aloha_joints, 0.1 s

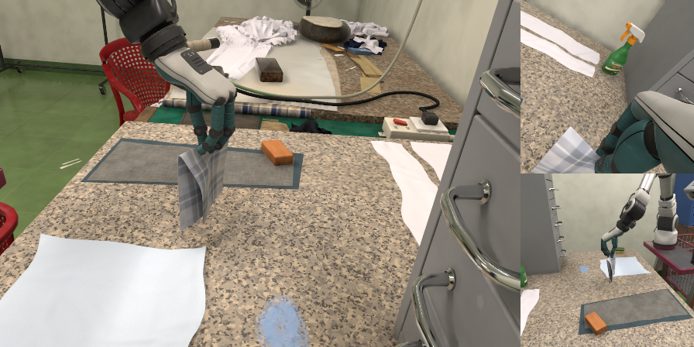R joints -43 23 1 114 -58 39 106, 738 221 161, 0 0 -100, 96 -29 0, 0, tips 15 37 125, 20 49 125, 7 52 126, -12 47 122. Camera 836 -343 434, -3 87 -50, 100 7 6
[-0.753, 0.399, 0.014, 1.986, -1.011, 0.672, 1.850, 0.00, 0.015, 0.037, 0.125, 0.020, 0.049, 0.125, 0.007, 0.052, 0.126, -0.012, 0.047, 0.122]

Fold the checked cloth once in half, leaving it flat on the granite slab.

[-0.754, 0.399, 0.015, 1.985, -1.011, 0.673, 1.850, 0.00, 0.020, 0.076, 0.106, 0.019, 0.028, 0.115, 0.005, 0.041, 0.120, -0.012, 0.048, 0.122]
